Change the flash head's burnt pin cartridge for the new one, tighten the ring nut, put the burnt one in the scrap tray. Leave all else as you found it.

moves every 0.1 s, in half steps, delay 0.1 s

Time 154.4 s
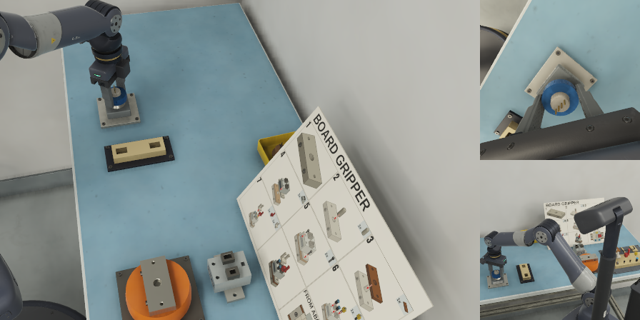C550 R439715475500600499549501587053e404620407

R501498494500602500500
R501498494500602500500
R501498494500602500500
R501498494500602500500
R501498494500602500500
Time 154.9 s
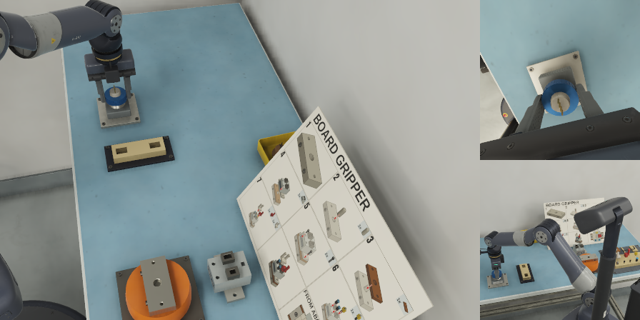C550 R439715475500600500600500509053e404620407

R501498494500578500500
R500498493500538500500
hold
hold
R500498497500500500500
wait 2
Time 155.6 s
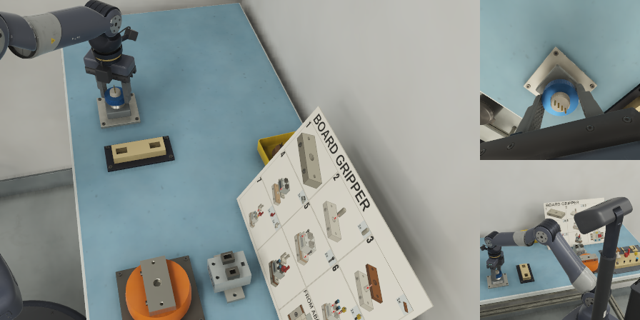C550 R439715475500600500596500473053e404620407

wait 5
R500498497500500500510
R500498497500500500507
hold
hold
hold
R498498497500472500500
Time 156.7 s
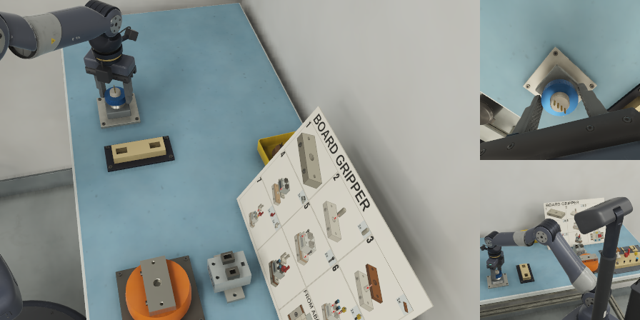C550 R439715475500600500596500473060e404620407

R499498496500430500500
R499498496500406500500
R499498496500400500500
R499498496500400500500
R500498497500398500500
